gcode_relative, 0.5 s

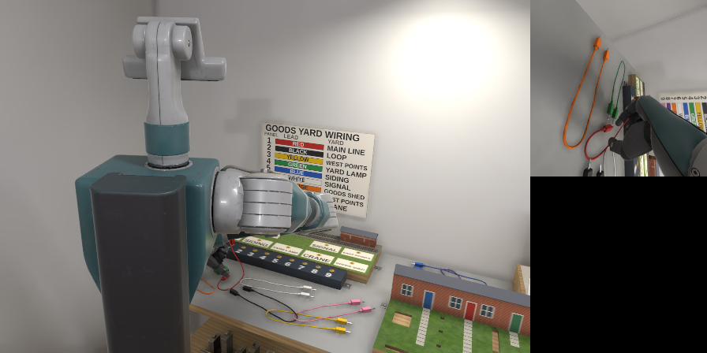R 457 -31 39, 20 -54 -82, 93 36 0, 13, tips 15 27 124, 15 66 125, 7 43 74, -10 40 66, -21 40 59. Camera -616 -199 675, 95 4 -30, 5 -100 2

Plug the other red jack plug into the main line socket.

G91 G1 X1.5 Y-2.0 Z16.6 A12.3 B4.8 C0.5 S13.0
M100 (little) -0.3 -1.0 1.0
